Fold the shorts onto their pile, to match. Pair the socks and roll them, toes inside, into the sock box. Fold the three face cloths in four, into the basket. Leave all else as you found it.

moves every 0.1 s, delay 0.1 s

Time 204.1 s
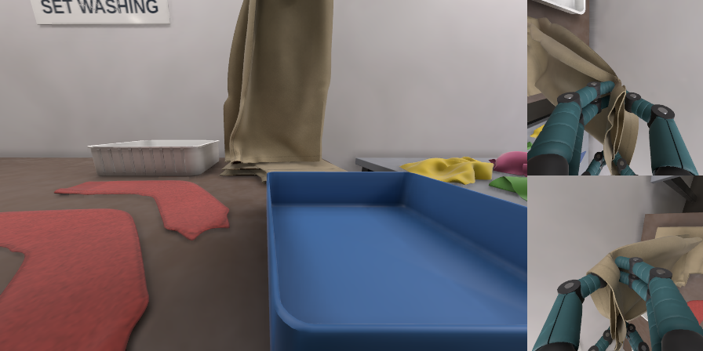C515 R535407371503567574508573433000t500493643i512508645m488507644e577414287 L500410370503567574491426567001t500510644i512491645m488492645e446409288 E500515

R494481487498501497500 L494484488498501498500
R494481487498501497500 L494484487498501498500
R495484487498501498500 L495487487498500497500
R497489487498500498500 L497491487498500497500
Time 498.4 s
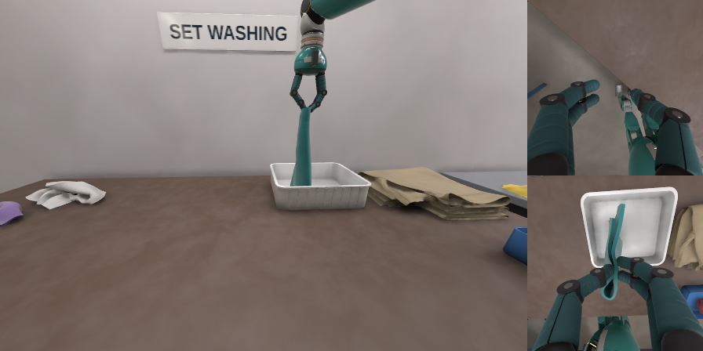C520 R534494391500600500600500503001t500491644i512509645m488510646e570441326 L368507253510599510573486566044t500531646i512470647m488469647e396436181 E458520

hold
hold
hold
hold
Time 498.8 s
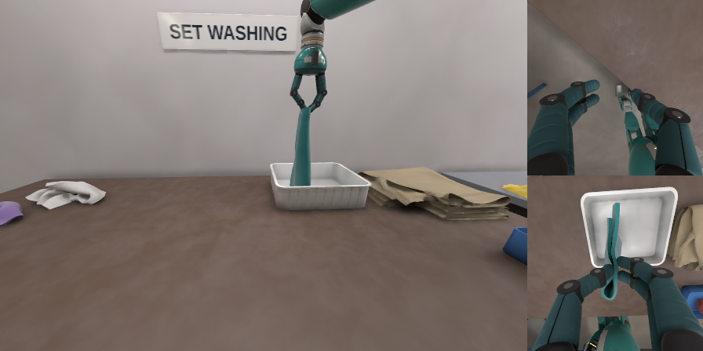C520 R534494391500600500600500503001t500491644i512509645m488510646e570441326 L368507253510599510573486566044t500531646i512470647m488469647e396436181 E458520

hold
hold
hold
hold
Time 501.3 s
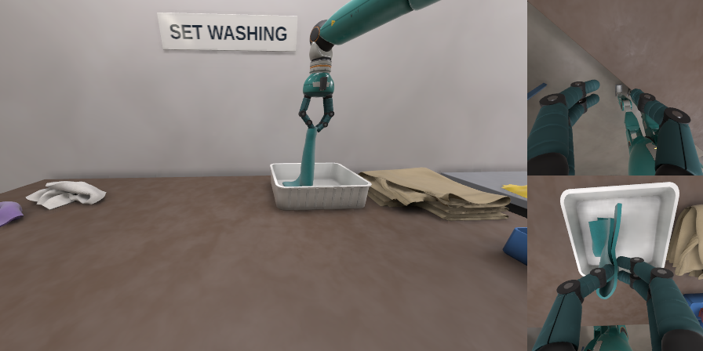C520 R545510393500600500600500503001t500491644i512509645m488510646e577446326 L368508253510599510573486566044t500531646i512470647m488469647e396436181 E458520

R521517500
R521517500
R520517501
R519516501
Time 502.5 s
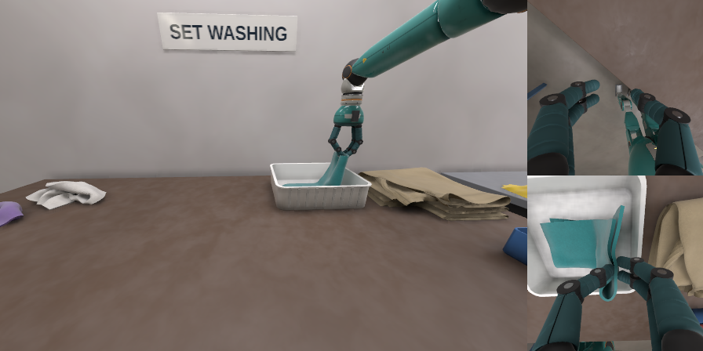C520 R570531394500600500600500503001t500491644i512509645m488510646e589454324 L368508253510599510573486566044t500531646i512470647m488469647e396436181 E458520

R510508501
R507505500
hold
hold
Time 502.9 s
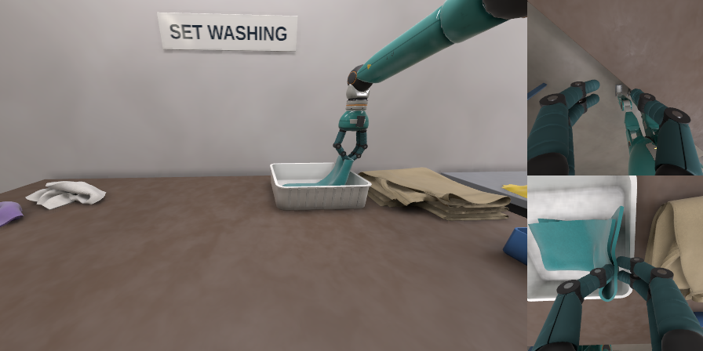C520 R573533394500600500600500503001t500491644i512509645m488510646e590455324 L368508253510599510573486566044t500531646i512470647m488469647e396436181 E458520

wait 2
R497501500
R494502500
R489503500
R486504500
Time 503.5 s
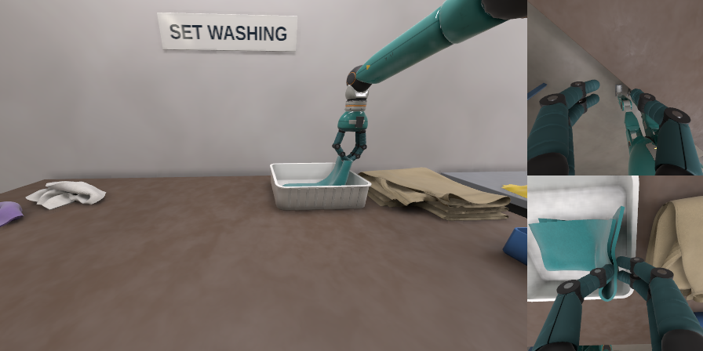C520 R571534394500600500600500503001t500491644i512509645m488510646e588455324 L368508253510599510573486566044t500531646i512470647m488469647e396436181 E458520

R483505500
R483506500
R483506500e490500504
R484507500e489500504
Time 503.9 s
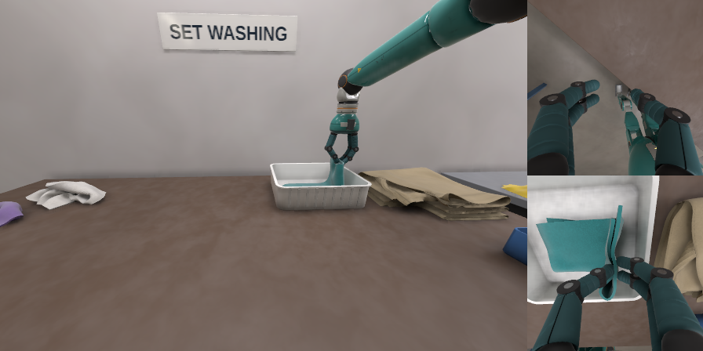C520 R564536394500600500600500503001t500491644i512509645m488510645e585456326 L368508253510599510573486566044t500531646i512470647m488469647e396436181 E458520

R484507499
R483507499
R482509499
R482509500
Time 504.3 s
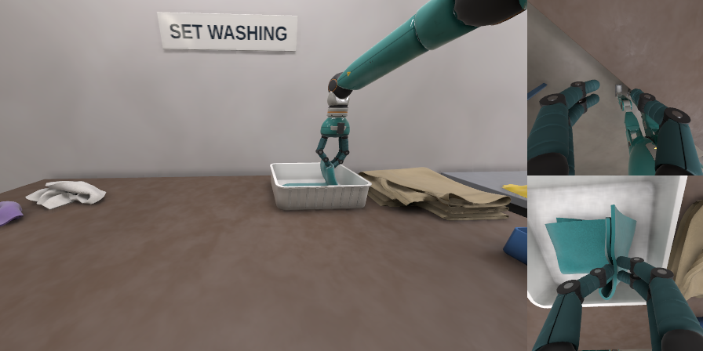C519 R557539394500600500600500503001t500491644i512509645m488510645e580457327 L368507253510599510573486566044t500531646i512470647m488469647e396436181 E458520

R482509500
R483509499500500501500
R484509499500500502500
R484508500500500503500
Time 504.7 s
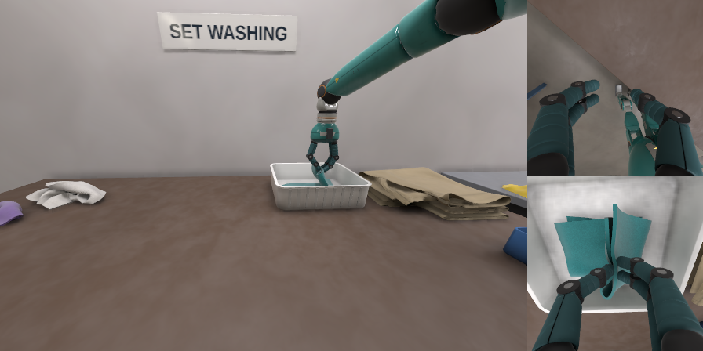C520 R549543394499600500600501503001t500491644i512509645m488510645e576459329 L368507253510599510573486566044t500531646i512470647m488469647e396436181 E458520

R484508500500501503500
R483508500500501504500
R484509499500500504500
R486509499500500503500
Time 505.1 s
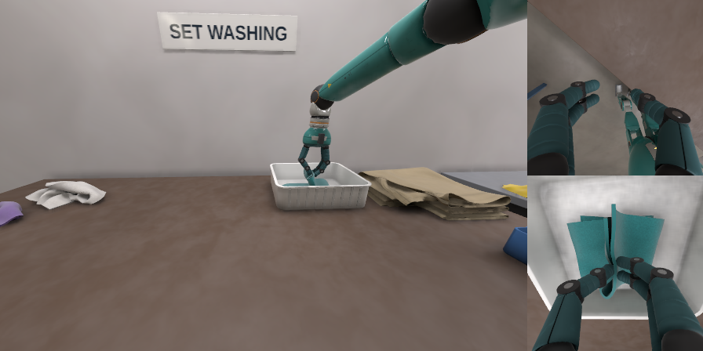C520 R542546394494600500600506502001t500491644i512509645m488510645e573462330 L368507253510599510573486566044t500531646i512470647m488469647e396436181 E458520

R486509500500501503500
R486510500500501504500
R487511500
R487512500
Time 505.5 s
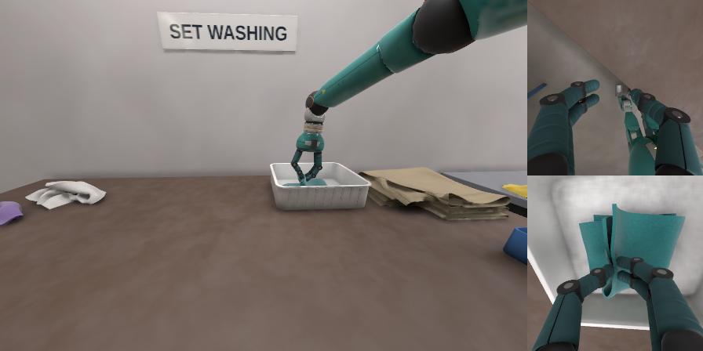C520 R536551394490599500599510502001t500491644i512509645m488510645e570466330 L368507253510599510573486566044t500531646i512470647m488469647e396436181 E458520

R487513500
R488513500
R491510500
R494507500
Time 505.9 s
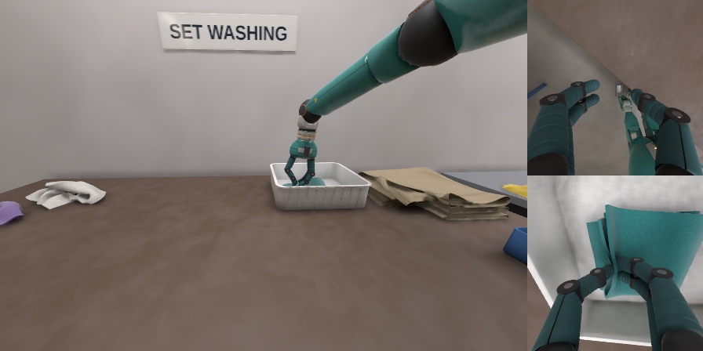C520 R531556394489599500599511502001t500491644i512509645m488509645e566470331 L368507253510599510573486566044t500531646i512470647m488469647e396436181 E458520

R498504500
hold
hold
R499500500500500501500t500506497
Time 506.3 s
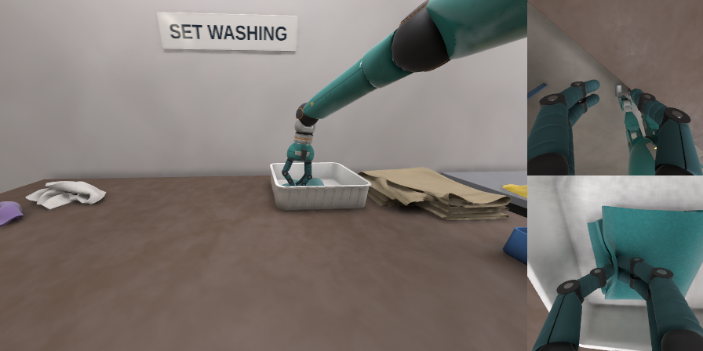C519 R530557394489599500599511502001t500491644i512509645m488509645e565470331 L368507253510599510573486566044t500531646i512470647m488469647e396436181 E458520

R497500500500500503500t500505498i500495499m500495499
R496500499500500504500t500503499i500498499m500497499
R496500499500500504500t500496501i500503501m500503501
R496500499500500503500t500492501i500507501m500507501
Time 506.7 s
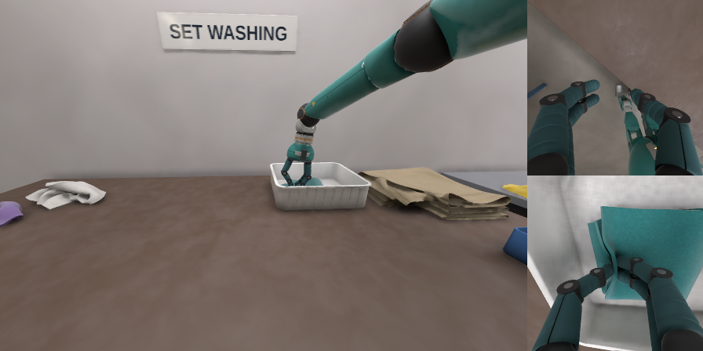C519 R528557393485599500599515502002t500490644i512510645m488510646e566471331 L368507253510599510573486566044t500531646i512470647m488469647e396436181 E458520

R497500499499500503500
R497500499499500504500t500490501i500510501m500511501
R497500500500500504500t500496501
R497497500t500496500i500509500m500509500
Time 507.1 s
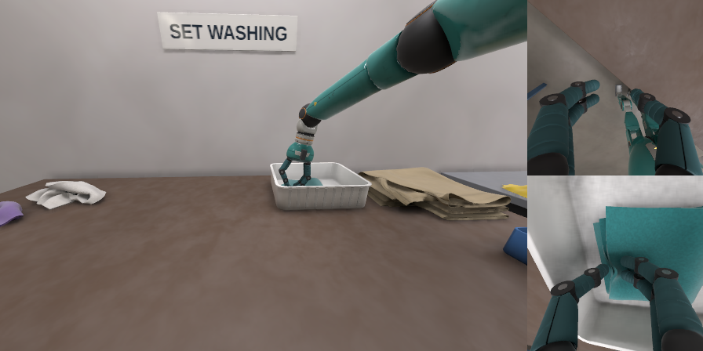C520 R526557393479598499598521502021t500480646i512518646m488519647e568471331 L368507253510599510573486566044t500531646i512470647m488469647e396436181 E458520

R497493499t500498500i500507500m500507500
R496491500i500506500m500506500
R496491500t500498500i500501500m500501500
R497489500500500498500i500498500m500498500
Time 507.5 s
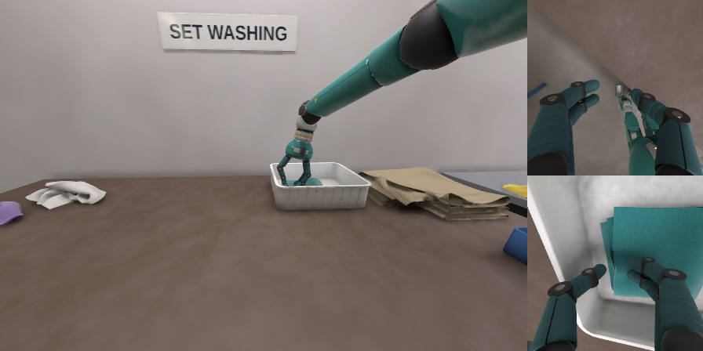C520 R525554393479598499598521502030t500478646i512525646m488525647e568469331 L368507253510599510573486566044t500531646i512470647m488469647e396436181 E458520

R500487501500500496500t500498500
R501482501500500495500
R502477500500500495500
R503475501500500495500t500499500
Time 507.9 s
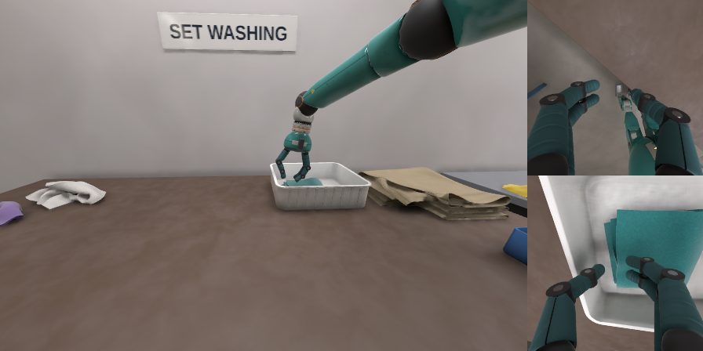C520 R525546393485599500599515502029t500476646i512523646m488523647e567464331 L368507253510599510573486566044t500531646i512470647m488469647e396436181 E458520

R505476502500500496500t500498500i500502500m500502500
R507479502500500496500e499486499
R510480503500499496500t500498500i500503500m500503500e500487498
R514481503500499496500e502490498
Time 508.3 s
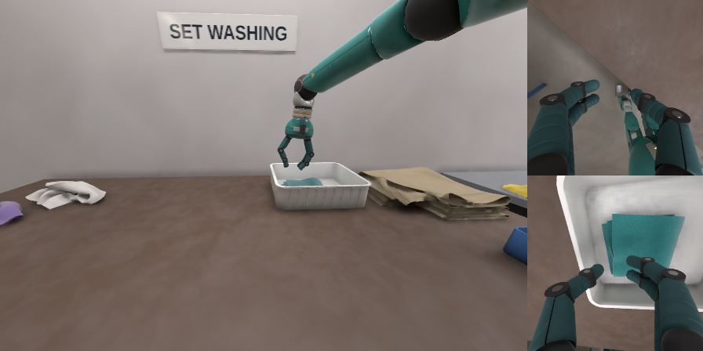C520 R529537394491600500600509502033t500475646i512524646m488524647e567458330 L368507253510599510573486566044t500531646i512470647m488469647e396436181 E458520

R518481504500500496500t500497500i500502500m500502500e505491498
R519484504500500496500t500498500e504492498
R517487504500499497500t500497500i500502500m500502500
R512488504500499497500i500502500m500502500
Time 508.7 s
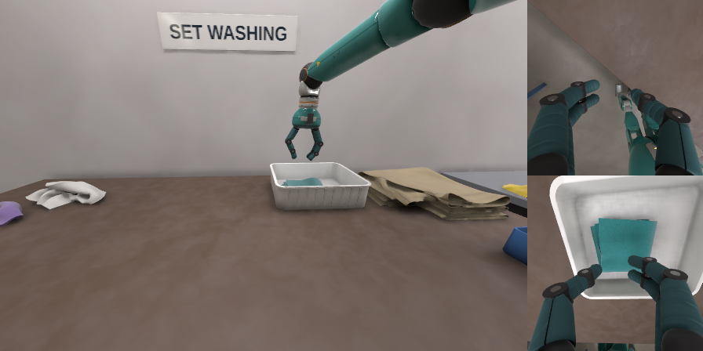C520 R536529396497600500600503503037t500472646i512526647m488526647e569455329 L368507253510599510573486566044t500531646i512470647m488469647e396436181 E458520

R509493502500499496500
R504497501
hold
hold
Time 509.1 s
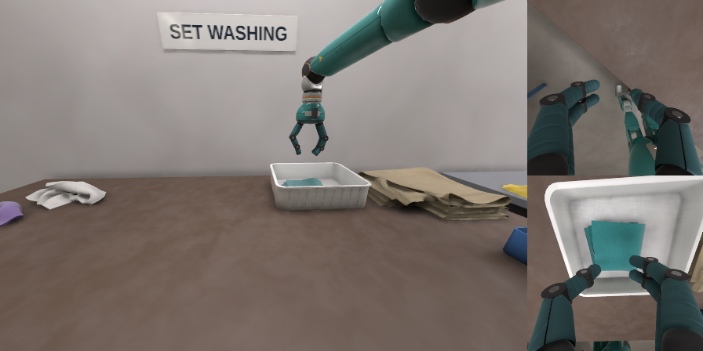C520 R539527396500600500600500503040t500471646i512528647m488528647e569454329 L368508253510599510573486566044t500531646i512470647m488469647e396436181 E458520

R491498491496504502500
R482496482491507503500
R477495479490508503500
R477495479490509503500
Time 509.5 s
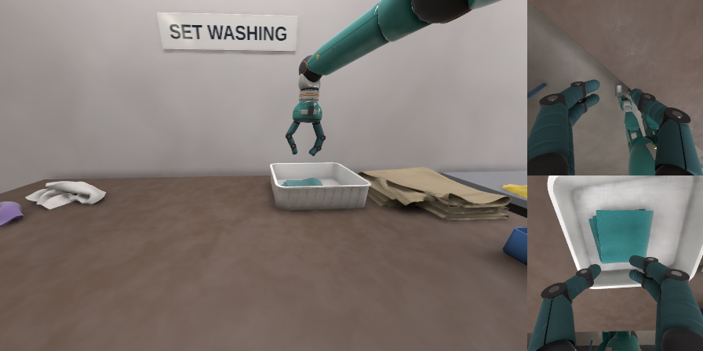C519 R532526390496599491600503495040t500471646i512528647m488528647e567454329 L368507253510599510573486566044t500531646i512470647m488469647e396436181 E458520

R478494479489509504500
R479495479489509504500t500499500i500501500m500501500
R478495479489509504500
R478495479490508503500
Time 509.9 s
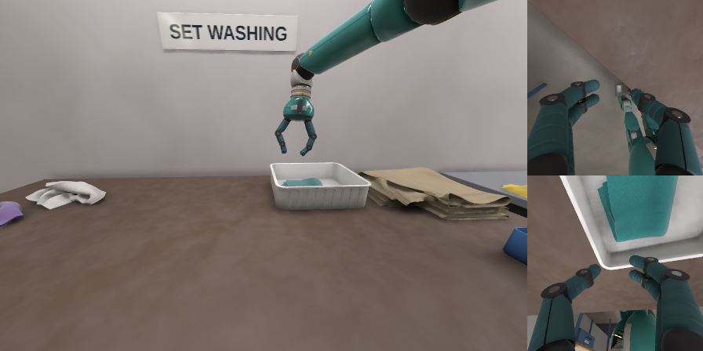C520 R522524381488596476598507481041t500470646i512528647m488528647e564455330 L368507253510599510573486566044t500531646i512470647m488469647e396436181 E458520

R479495479490508503500
R479495479490508504500
R479496478489509504500
R479495479489509504500
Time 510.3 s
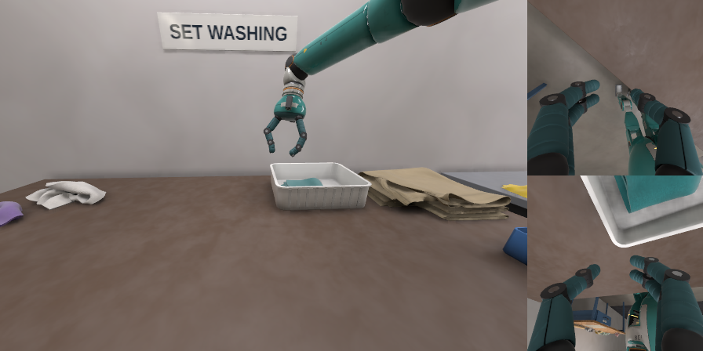C519 R513522371479591464594508467041t500470646i512529647m488529647e564455330 L368507253510599510573486566044t500531646i512470647m488469647e396436181 E458520

R478495479490509504500
R478495479490508504500i500501500m500501500e500498500
R478495479489508504500
R478495479489509504500
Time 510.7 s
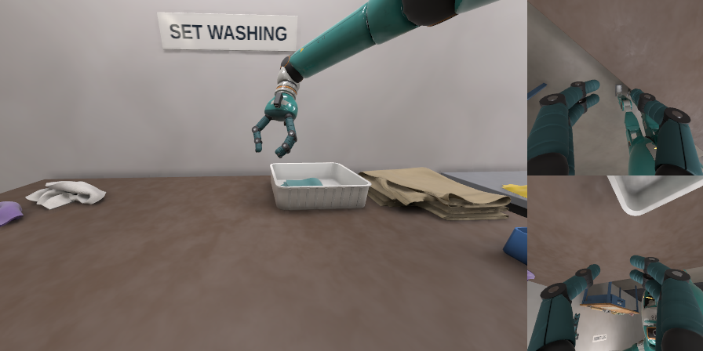C519 R503519362469583454589508454042t500470646i512529647m488529647e564455330 L368507253510599510573486566044t500531646i512470647m488469647e396436181 E458520

R479495479490509504500
R480495479490508504500t500499500
R479495478490508504500
R479496478490509503500
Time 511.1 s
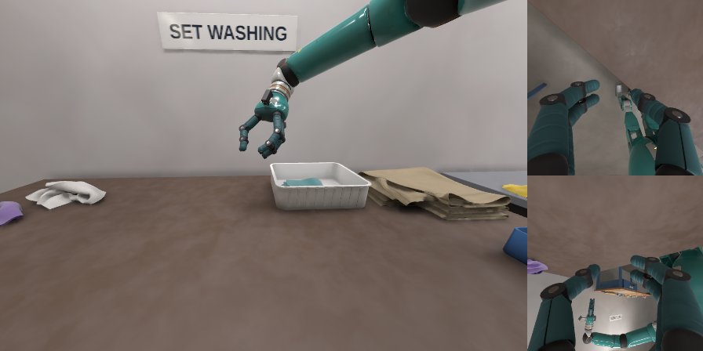C520 R493517353458574447582505442043t500469646i512529647m488529647e566456330 L368507253510599510573486566044t500531646i512470647m488469647e396436181 E458520

R479495479490509503500
R480495480490508504500
R488497487493505503500
R496499496
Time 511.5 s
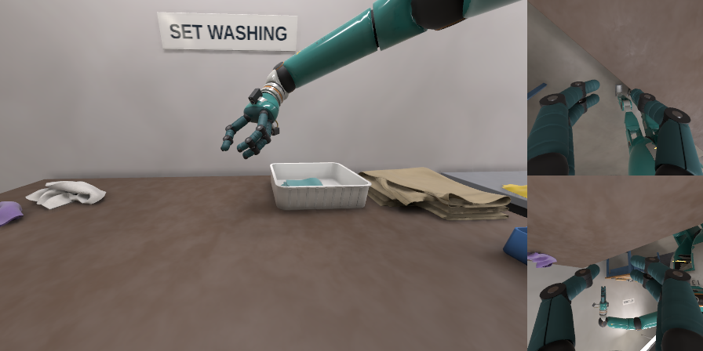C519 R485515345449564443575500434043t500469646i512529647m488530647e568456330 L368507253510599510573486566044t500531646i512470647m488469647e396436181 E458520

hold
hold
hold
B501502499
B501504497
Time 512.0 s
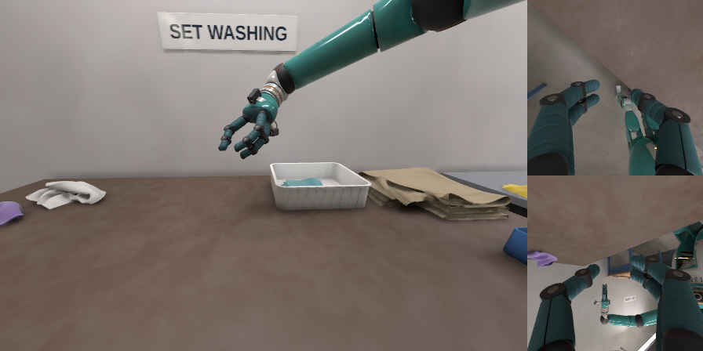C520 R485515345449564443575500433043t500469646i512529647m488530647e568457330 L368507253510599510573486566044t500531646i512470647m488469647e396436181 E458520

B502507494
B503510491
B504513489
B505516487
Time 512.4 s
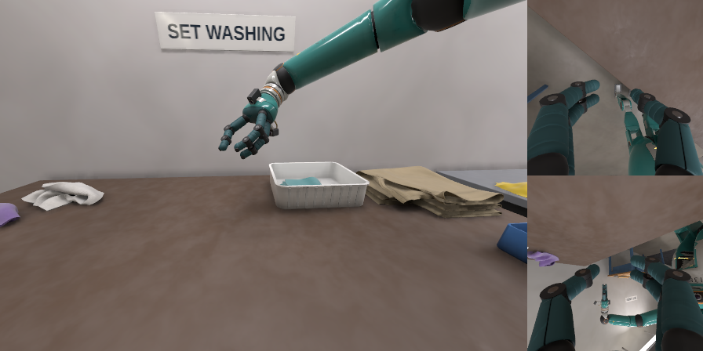C520 R485515345449564443575500433043t500469646i512529647m488530647e568457330 L368507253510599510573486566044t500531646i512470647m488469647e396436181 E458520

B506518484
B507521482
B508523480
B509525478
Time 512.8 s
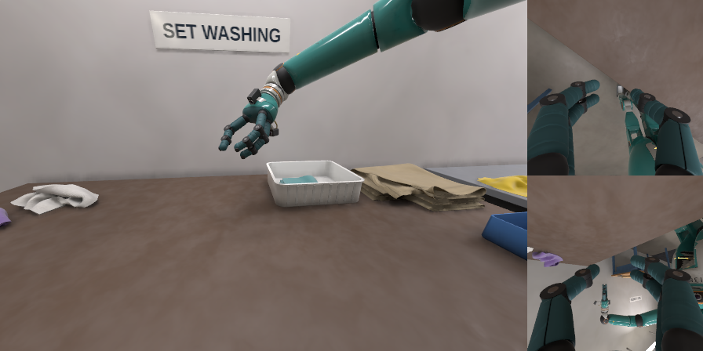C520 R485515345449564443575500433043t500469646i512529647m488530647e568457330 L368507253510599510573486566044t500531646i512470647m488469647e396436181 E458520

B510527476
B510530474
B510532473
B511533472
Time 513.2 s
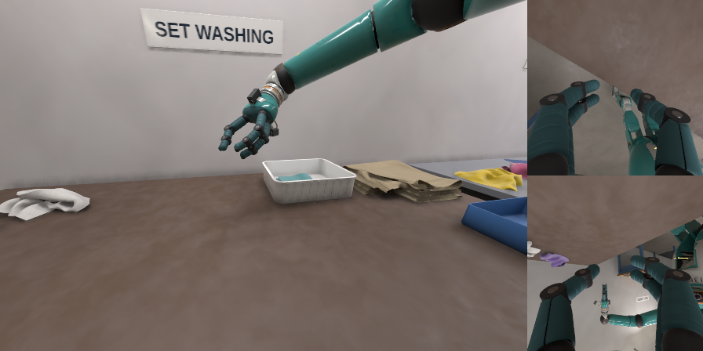C520 R485515345449564443575500433043t500469646i512529647m488530647e568457330 L368507253510599510573486566044t500531646i512470647m488469647e396436181 E458520

B512535470
B513536469
B513537468
B513537467
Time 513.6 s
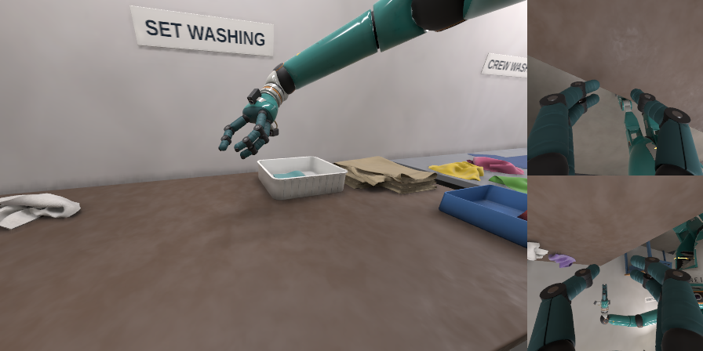C520 R485515345449564443575500433043t500469646i512529647m488530647e568457330 L368507253510599510573486566044t500531646i512470647m488469647e396436181 E458520

B513538466
B514539466
B514540466
B514540466
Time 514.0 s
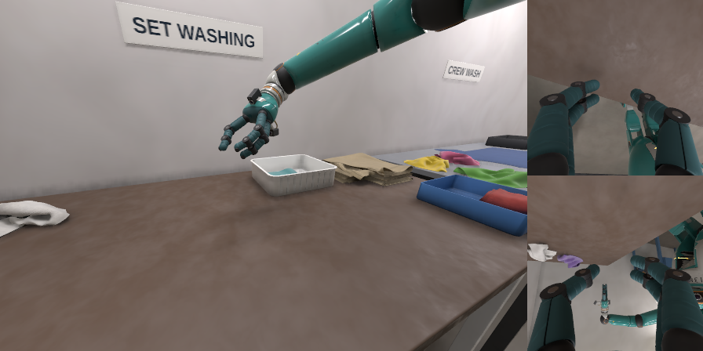C520 R485515345449564443575500433043t500469646i512529647m488530647e568457330 L368507253510599510573486566044t500531646i512470647m488469647e396436181 E458520

B514539466
B514539466
B513538466
B513538467
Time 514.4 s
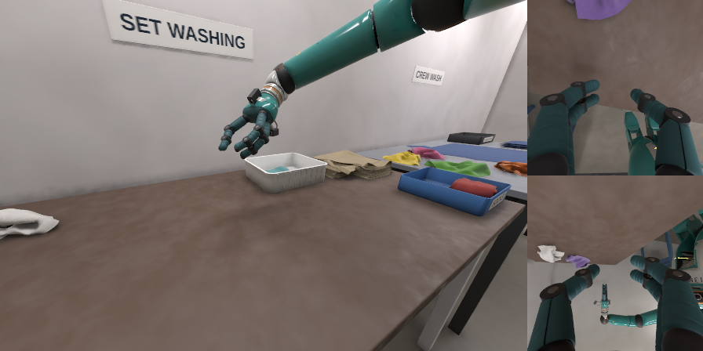C520 R485515345449564443575500433043t500469646i512529647m488530647e568457330 L368507253510599510573486566044t500531646i512470647m488469647e396436181 E458520

B513537469
B512535470
B511533471
B511532471
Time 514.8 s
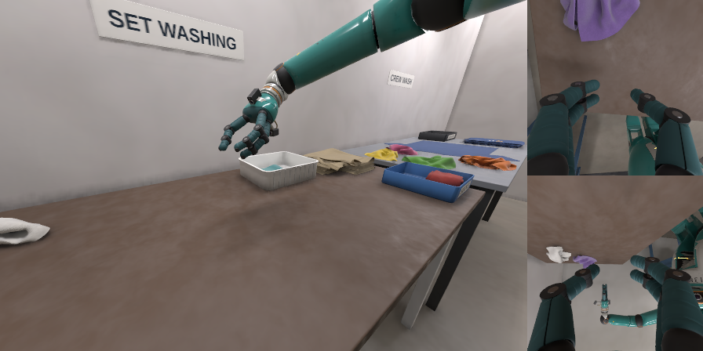C519 R485515345449564443575500433043t500469646i512529647m488530647e568457330 L368507253510599510573486566044t500531646i512470647m488469647e396436181 E458520

B511531473
B510529475
B509527477
B508524479
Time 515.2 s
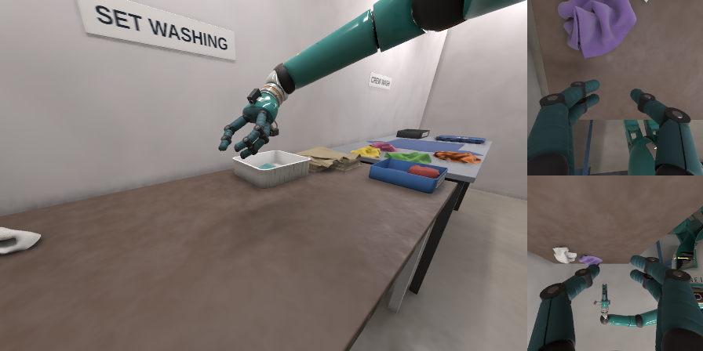C519 R485515345449564443575500433043t500469646i512529647m488530647e569457330 L368508253510599510573486566044t500531646i512470647m488469647e396436181 E458520

B507522482
B506519484
B506517485
B505514487
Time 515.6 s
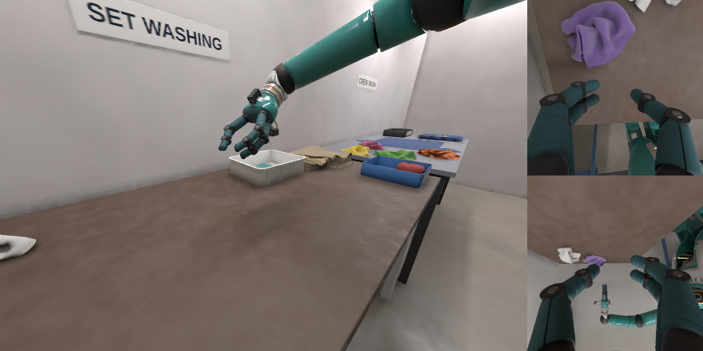C519 R485515345449564443575500433043t500469646i512529647m488530647e568457330 L368507253510599510573486566044t500531646i512470647m488469647e396436181 E458520

B504511490
B503508493
B501506496
B500503498
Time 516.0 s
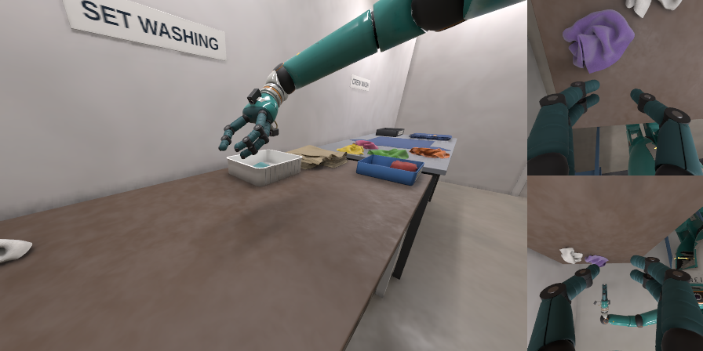C520 R485515345449564443575500433043t500469646i512529647m488530647e568457330 L368507253510599510573486566044t500531646i512470647m488469647e396436181 E458520

hold
hold
hold
hold
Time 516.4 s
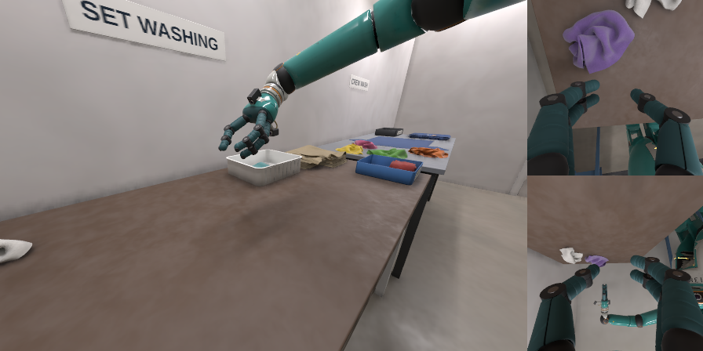C520 R485515345449564443575500433043t500469646i512529647m488530647e568457330 L368507253510599510573486566044t500531646i512470647m488469647e396436181 E458520

hold
E504500
E521498
E551495
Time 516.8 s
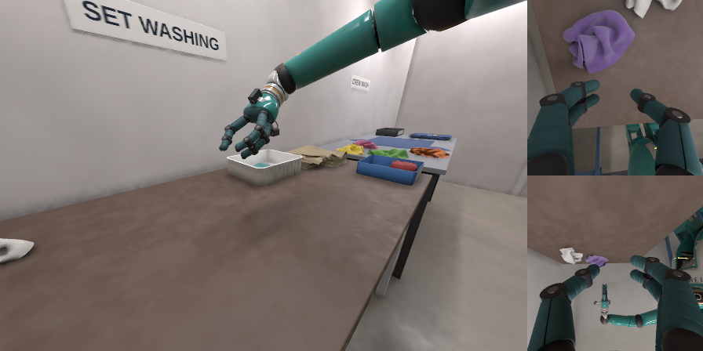C519 R488515345448564444573500432043t500469646i512529647m488530647e571457328 L369507256510599510575486565044t500531646i512470647m488469647e395436184 E459520

E586492
E615490
E634489
E638488
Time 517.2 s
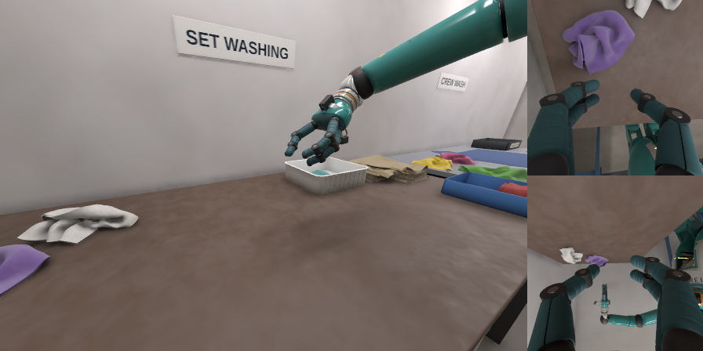C517 R538516339429564471538500407043t500469646i512529647m488530647e607458289 L393508308513599505595486528044t500531646i512470647m488469647e387437231 E484518

E628489
E605491
E570494
hold
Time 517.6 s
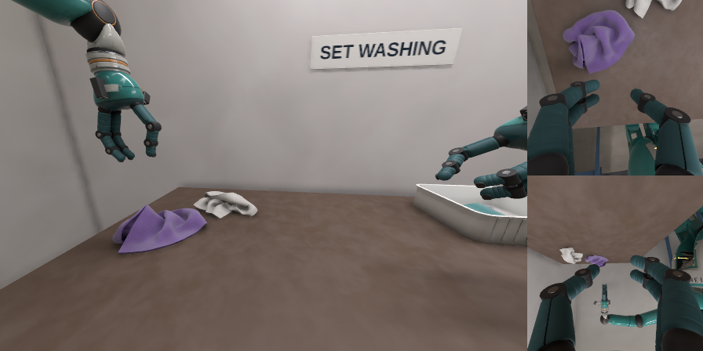C515 R587517308424564507490500400043t500469646i512529647m488530647e624459232 L444509348514599498597486480044t500531646i512470647m488469647e402438284 E512515

hold
hold
hold
hold
hold
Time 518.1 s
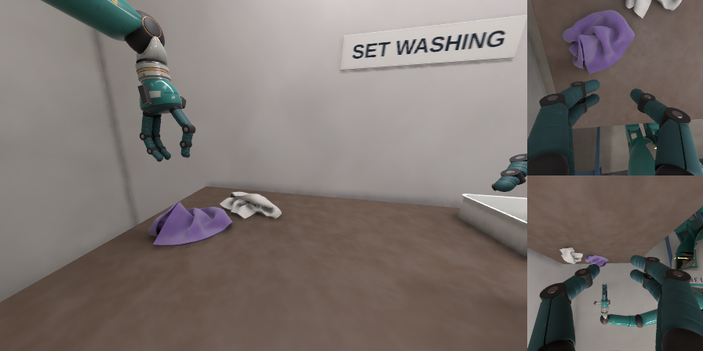C515 R591517304424564511485500401043t500469646i512529647m488530647e624459226 L450509351514599497596486475044t500531646i512470647m488469647e405438289 E515515

L500500500500501500500m500501500
L499503499501508501500
L498506498502515503500t500499500i500501500m500502500
L497511496502518503500
L496516495502518503500
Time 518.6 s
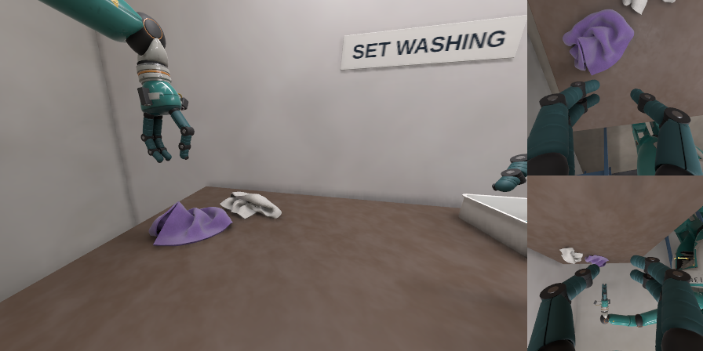C515 R591517304424564511485500401043t500469646i512529647m488530647e624459226 L450511351511599498591489461043t500531646i512471647m488470647e405439289 E515515

L493521494502518503500t500499500i500501500
L492524493502518503500m500502500
L492527493502518503500t500496499i500503499m500504499
L492528493503518503500t500499500i500501500m500502500
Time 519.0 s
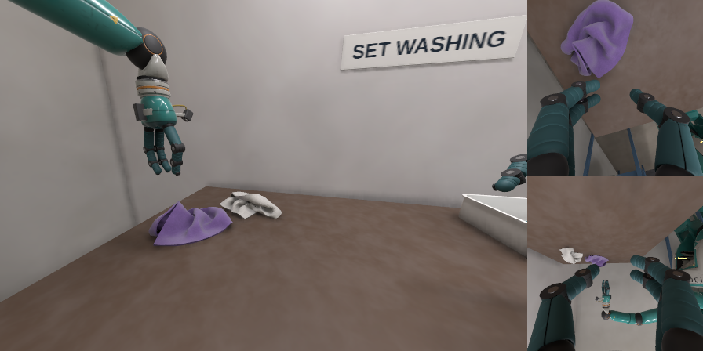C515 R591517304424564511485500401043t500469646i512529647m488530647e624459226 L447521348506600498578495437041t500530646i512472647m488472647e403442289 E515515

L492528494503518503500t500496499i500503499m500504499e497506501
L492528495502518503500t500501500i500499500m500501500
L493527496502519503500t500497500i500502500m500503500
L493526497502518503500t500501500i500499500m500499500
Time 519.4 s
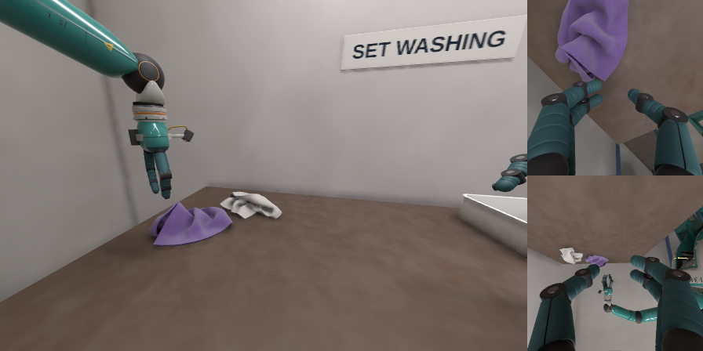C515 R591517304424564511485500401043t500469646i512529647m488530647e624459226 L443533346501600501558500419036t500527645i512473646m488475646e401446290 E515515

L494525500502516502500t500497500i500502500m500502500
L495526502502515501500t500499500m500499500
L495527504501514500500t500497500m500503500
L494527506501513500500t500499500i500502500m500501500
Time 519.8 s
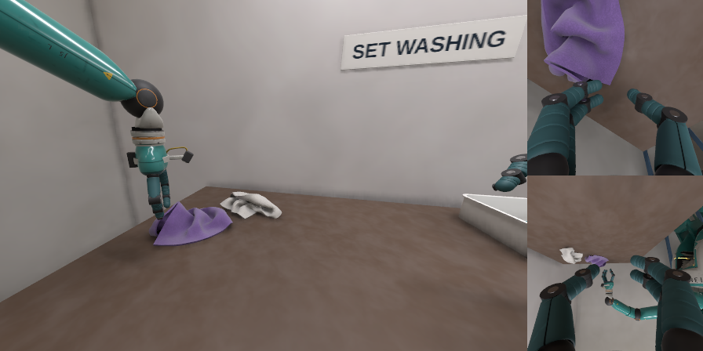C515 R591517304424564511485500401043t500469646i512529647m488530647e624459226 L441544346499600504536504407033t500525645i512475646m488476647e401452292 E515515

L495526506501513500500t500498500m500503500
L496523506501514500500t500500501i500502500m500501500
L497518504501514500500t500498500i500501500m500502500
L498512503501513500500t500501500m500499500e503505502
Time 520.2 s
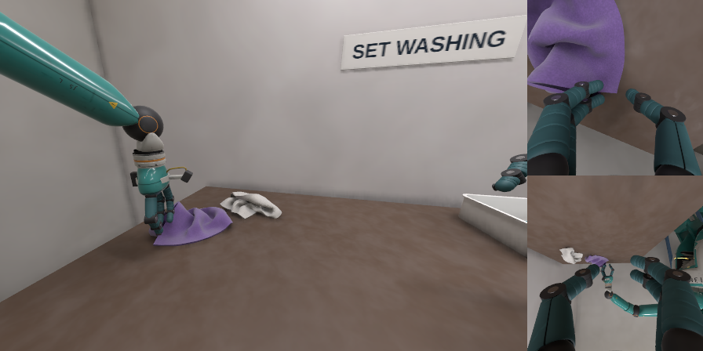C515 R591517304424564511485500401043t500469646i512529647m488530647e624459226 L439555349499600505517505402030t500524645i512476646m488478647e402458294 E515515

L499506502501508500500e503501501
L500501501t500501500e501500501
hold
hold
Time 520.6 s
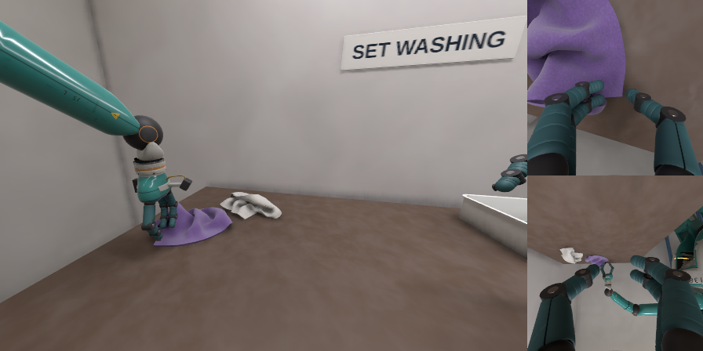C515 R591517303424564511485500401043t500469646i512529647m488530647e624459226 L438558349500600506507506400031t500524645i512477646m488477647e403459294 E515515

hold
hold
hold
L500505500m500499500
